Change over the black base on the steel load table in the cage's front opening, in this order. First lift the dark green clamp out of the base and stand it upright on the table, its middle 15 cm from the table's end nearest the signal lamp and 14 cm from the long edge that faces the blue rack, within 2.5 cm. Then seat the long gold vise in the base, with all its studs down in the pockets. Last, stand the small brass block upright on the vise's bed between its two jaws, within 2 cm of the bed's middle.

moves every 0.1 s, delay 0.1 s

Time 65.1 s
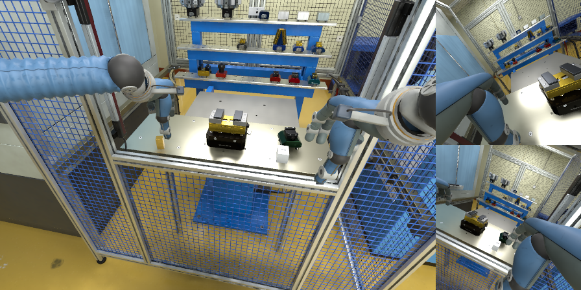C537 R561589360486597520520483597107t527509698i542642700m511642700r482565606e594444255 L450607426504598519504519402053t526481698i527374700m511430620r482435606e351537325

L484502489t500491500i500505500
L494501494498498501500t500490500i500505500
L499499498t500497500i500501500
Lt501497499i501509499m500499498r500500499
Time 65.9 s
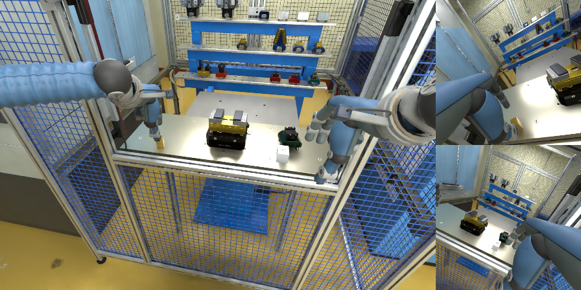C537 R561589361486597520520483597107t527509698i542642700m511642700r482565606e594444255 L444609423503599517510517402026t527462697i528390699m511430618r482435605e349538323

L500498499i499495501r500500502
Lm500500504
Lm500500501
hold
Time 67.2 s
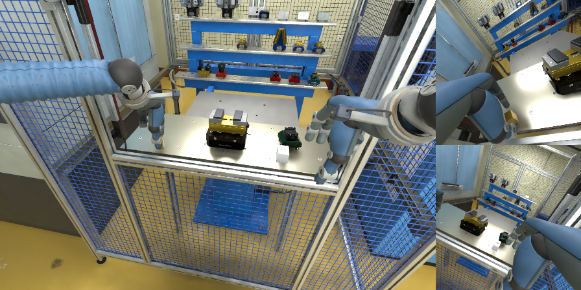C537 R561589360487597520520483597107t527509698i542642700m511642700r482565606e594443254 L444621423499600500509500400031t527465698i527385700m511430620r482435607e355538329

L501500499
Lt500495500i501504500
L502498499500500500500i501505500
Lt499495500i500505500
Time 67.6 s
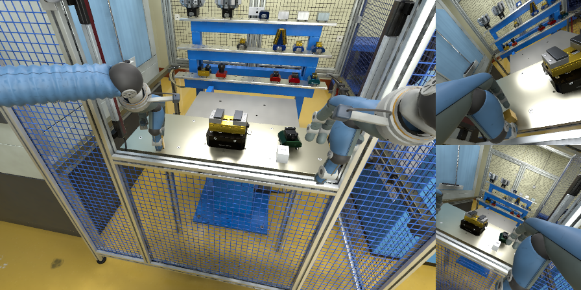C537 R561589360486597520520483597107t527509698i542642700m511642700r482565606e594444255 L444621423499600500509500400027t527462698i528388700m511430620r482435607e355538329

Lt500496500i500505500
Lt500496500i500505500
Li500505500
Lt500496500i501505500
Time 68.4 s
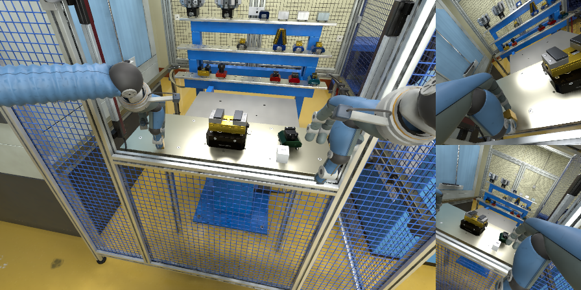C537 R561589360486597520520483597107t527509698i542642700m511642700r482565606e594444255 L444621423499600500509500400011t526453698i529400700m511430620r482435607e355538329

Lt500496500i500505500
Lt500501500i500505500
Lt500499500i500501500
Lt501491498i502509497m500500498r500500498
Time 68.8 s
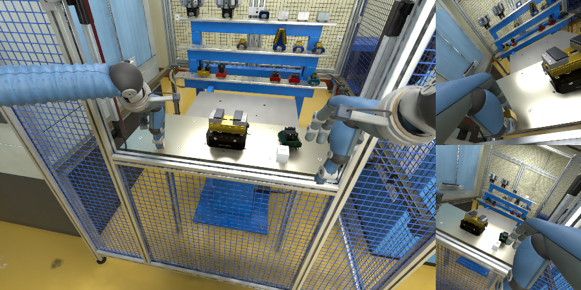C537 R561589360486597520520483597107t527509698i542642700m511642700r482565606e594444255 L444621423500600500509500400009t526452698i529404701m511430620r482435607e355538329

Lt502481495i503517494m500501495r500500495
Lt503474492i504523491
Li503522492m500501495r500500495
Li503522492m500500495r500500495
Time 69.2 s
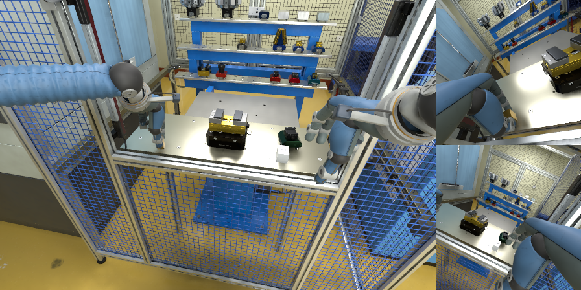C537 R561589360486597520520483597107t527509698i542642700m511642700r482565606e594444255 L444621423499600500509500400005t526450698i529405699m511431615r482435601e355538329

Lm500500495
L500497499m500500495r500499496
L500495499m500500495r500499496
L500492499
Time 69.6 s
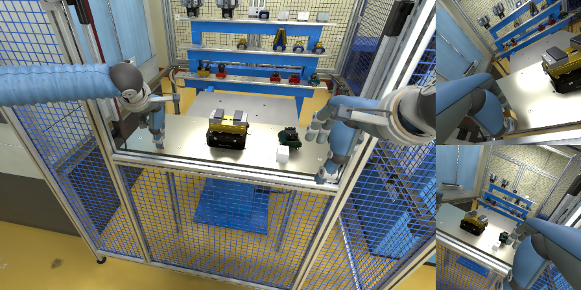C537 R561589360486597520520483597107t527509698i542642700m511642700r482565606e594444254 L444621423499600500509500400005t526449698i529405699m511431608r482434596e355538328

L501486499m500500495r500499496
L501479498501500500500e500498500
L501472497504500499500m500499496r500498497
L501470496507500499500
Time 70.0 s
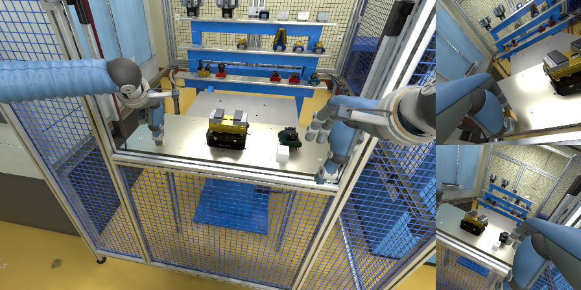C537 R561589360486597520520483597107t527509698i542642700m511642700r482565606e594443254 L444616423500600502509502400005t526449698i529405699m511430603r482433592e354537327

L500477497m500498498r500498498
L500486498503500499500
hold
hold
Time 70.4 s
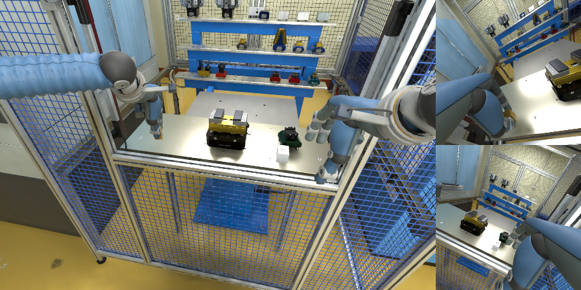C537 R561589361486597520520483597107t527509698i542642700m511642700r482565606e594443255 L444610423501600507510507401006t526449698i529405699m511428601r482431590e352536326

hold
hold
L512490500501501500500
L525483503503503500500
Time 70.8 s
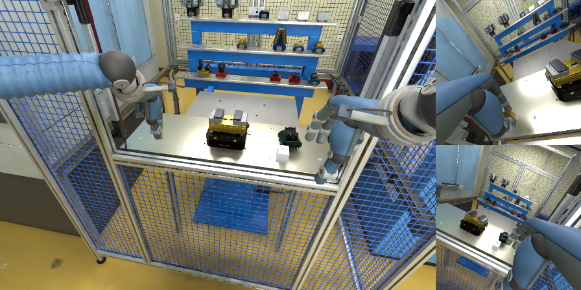C537 R561589360487597520520483597107t527509698i542642700m511642700r482565606e594443254 L445610423501600507509507401006t526449698i529405699m511428601r482431590e352536326

L541474506505505500500
L550468507506506501500e531492524
L556464508506507501500e534491525
L558463509507507500500e537490525
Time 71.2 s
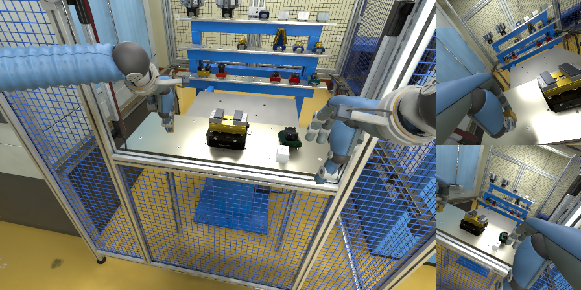C537 R561589360487597520520483597107t527509698i542642700m511642700r482565606e594444255 L460601426502599512503512401006t526449698i529405699m511428601r482431590e361533332

L560466509507507500500e538490524
L561469509507508499500e539492523
L564477510506508500500
L566485510504509500500
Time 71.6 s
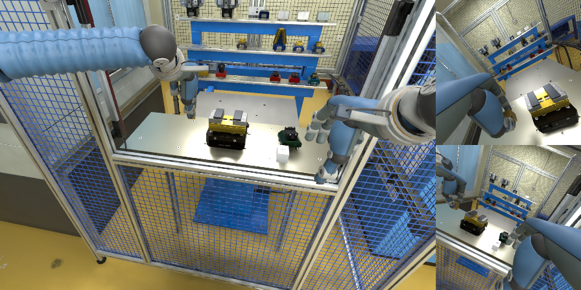C537 R561589360487597520520483597107t527509698i542642700m511642700r482565606e593443254 L480591430503598519494519402006t526449698i529405699m511428601r482431590e374529340

L567492511503509501500e552498524
L564496511503508501500e552502522
L554498509503507500500
L542499506503505500500
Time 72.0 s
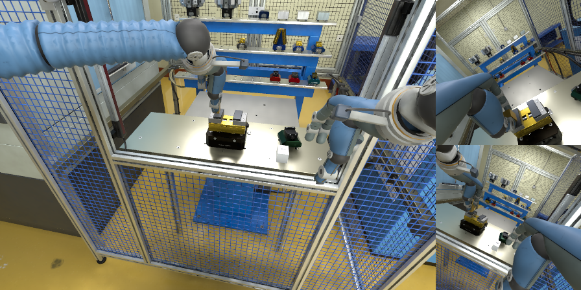C537 R561589360487597520520483597107t527509698i542642700m511642700r482565606e592443254 L503590434502598520484520403006t526449698i529405699m511428601r482431590e390527347

L524498503
hold
L502498499
hold
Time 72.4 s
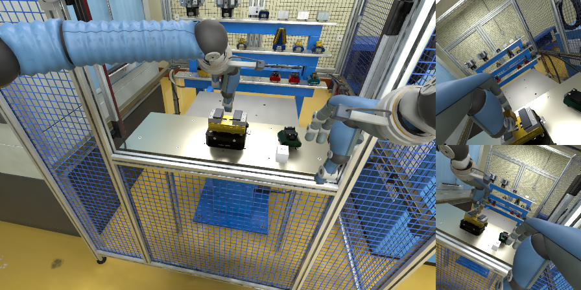C537 R561589360486597520520483597107t527509698i542642700m511642700r482565606e593443254 L507590435503598521482521404006t526449698i529405699m511428601r482431590e396526349

L499499499
L499499499501501499500
L500498499
hold
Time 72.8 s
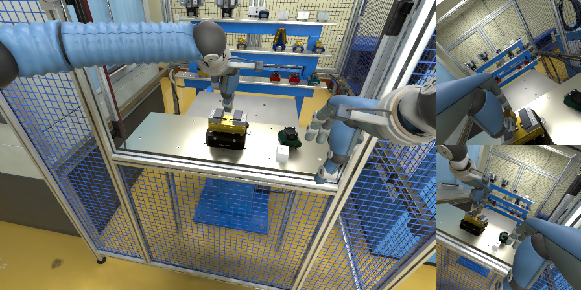C537 R561589360486597520520483597107t527509698i542642700m511642700r482565606e593443254 L507590435504597522482522404006t526449698i529405699m511428601r482431590e394527348

L501497498500500500500
L500502500495500501500
L501509503488500502500
L501516506482500503500
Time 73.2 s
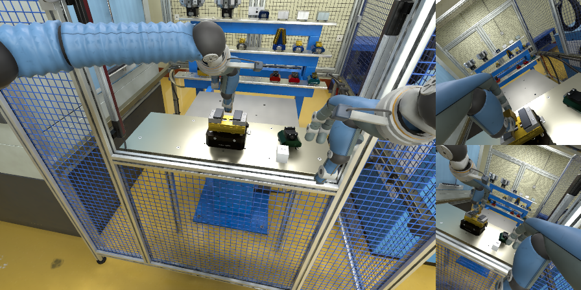C537 R561589360486597520520483597107t527509698i542642700m511642700r482565606e593443254 L507592436503599517481517403006t526449698i529405699m511428601r482431590e396527349

L501518507480500503500
L501517504485500502500e526512508
L501513501492500501500e516512505
L500509498498500500500t502488497i502511497
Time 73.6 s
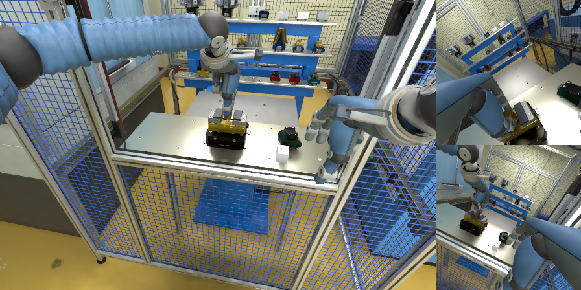C537 R560589360486597520520483597107t527509698i542642700m511642700r482565606e593443254 L507599436499600496481496402006t526449698i529405699m511428601r482431590e404529351

Lt501500500i500501500
Lt500501500i500498500
R500499499 Lt500503500i500497500
Lt500503500i500496500
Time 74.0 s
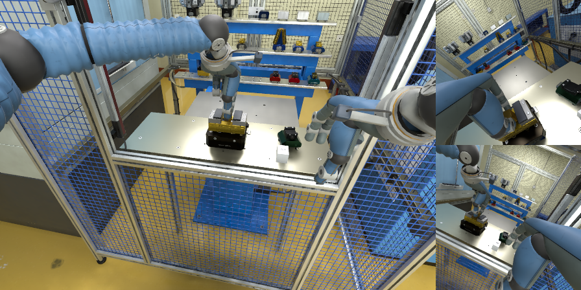C537 R561589360486597520520483597107t527509698i542642700m511642700r482565606e593443254 L508600436500600497481497402010t526452698i529403700m511428601r482431590e404530352

Lt500507500i498490500m500500503r500502504
L500499499t500510500i498488500m500505507r500503509
Lt500506500m500502511r500504511
Lm500500506r500502510
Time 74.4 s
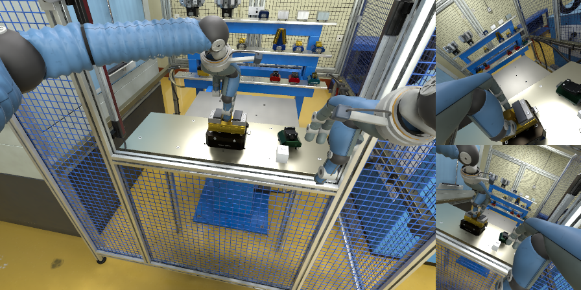C537 R560589360486597520520483597107t527509698i542642700m511642700r482565606e593443254 L508600436500600497481497402023t526461698i528391700m511432608r482435598e404530351

Lm500500504r500501507
Lm499500504r500500505
hold
Lm500500504
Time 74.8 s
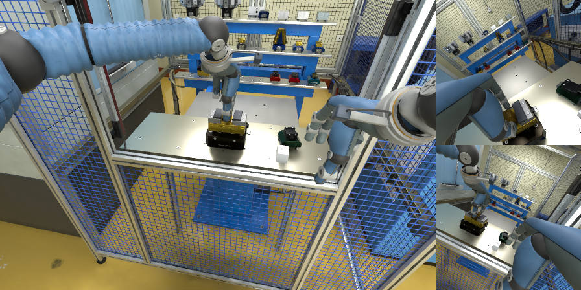C537 R560589360486597520520483597107t527509698i542642700m511642700r482565606e593443254 L507600436500600497481497402024t526461698i528389700m511431614r482435606e404530351

Lm500500504
hold
Lm500499503
Lm500498502
Lm500498502
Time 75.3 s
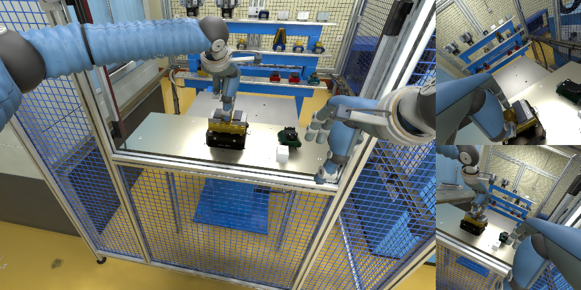C537 R560589360486597520520483597107t527509698i542642700m511642700r482565606e593443254 L507600436500600497481497402025t526461698i528389700m511431618r482435606e404530351

L499498499
hold
hold
L499489497503500499500t500505500i499495500
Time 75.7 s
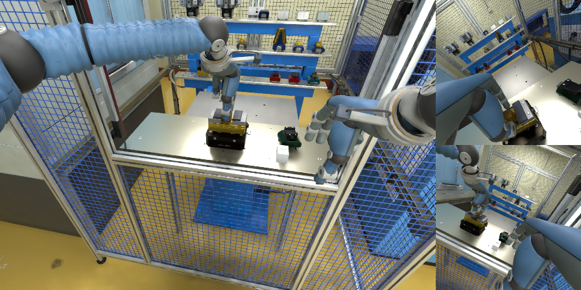C537 R560589360486597520520483597107t527509698i542642700m511642700r482565606e593443254 L507600437500600497481497402025t526461698i528389700m511430619r482435606e404530351

L499480496506500499500
L499473494512500498500
L498473492517500497500t501502500
L497477489519500496500
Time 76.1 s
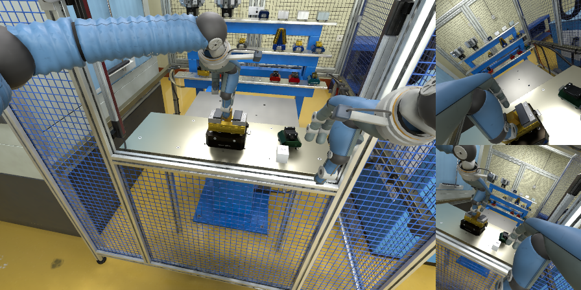C537 R560589360486597520520483597107t527509698i542642700m511642700r482565606e593443254 L507593436502600509481509402033t526466698i527384700m511430620r482435606e398527350

L495480485517500496500e477504494
L491485475513501497500
L486489465509501499500
L479492453506501500500e469501488
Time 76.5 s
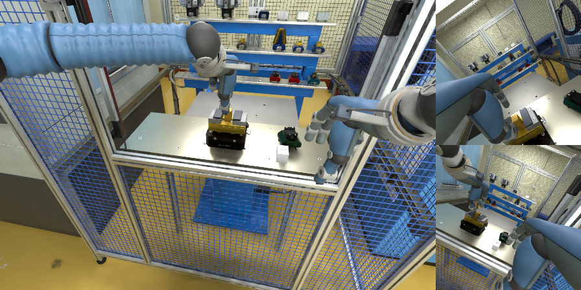C537 R561589360486597520520483597107t527509698i542642700m511642700r482565606e593444254 L505587430506596528482528406033t527466698i527384700m511430620r482435606e388527346

L474493445505500500500e464500485
L470495441503500500500e465503484
L468497441501500501500e466502483
L468501442
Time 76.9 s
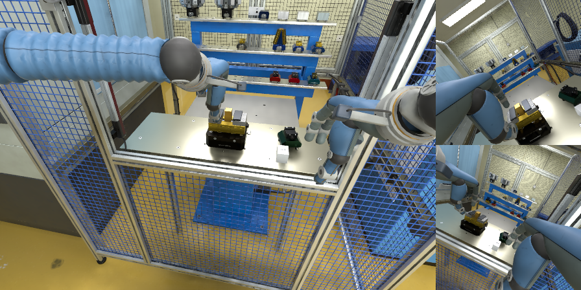C537 R561589360486597520520483597107t527509698i542642700m511642700r482565606e594444255 L494585410508593535482536409033t527466698i527384700m511430620r482435606e374527341

L467503443
L468505444497500502500e470501481
L469504447e471503481
L473504455
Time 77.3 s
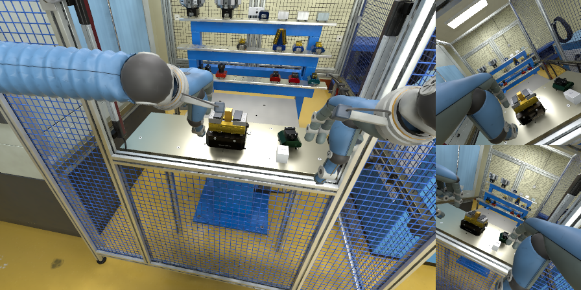C537 R561589361486597520520483597107t527509698i542642700m511642700r482565606e594444255 L484586394508593535482536409033t527466698i527384700m511430620r482435606e362528333

L480502465
L488502479
hold
hold
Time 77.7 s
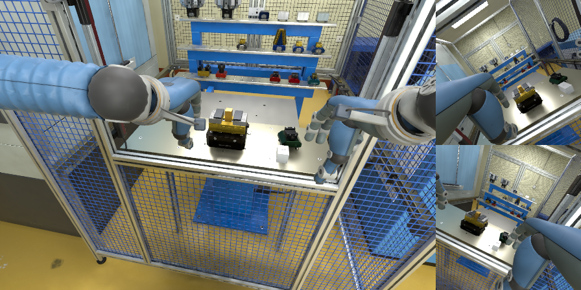C537 R561589361486597520520483597107t527509698i542642700m511642700r482565606e594444255 L479588385508594534482535408033t527466698i527384700m511430620r482435606e357528330

hold
hold
hold
hold
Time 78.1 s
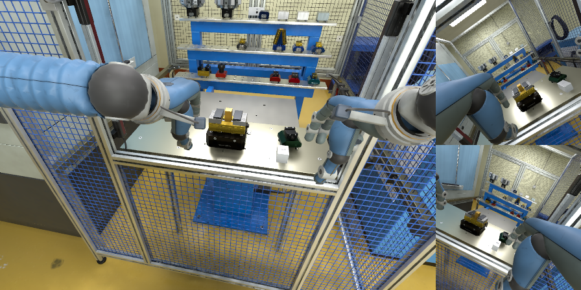C537 R561589361486597520520483597107t527509698i542642700m511642700r482565606e593444255 L479588385506594533481534408033t527466698i527384700m511430620r482435606e358528329

L501498498
hold
hold
hold
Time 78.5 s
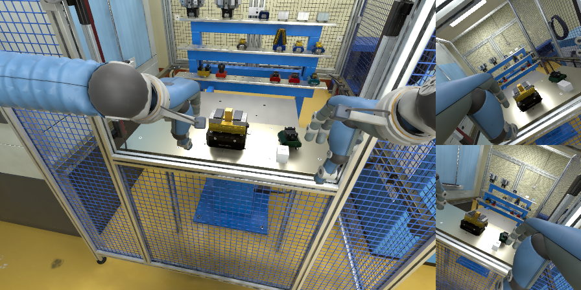C537 R561589361487597520520483597107t527509698i542642700m511642700r482565606e593444255 L479588385506594533481534408033t527466698i527384700m511430620r482435606e358528330

hold
hold
hold
hold
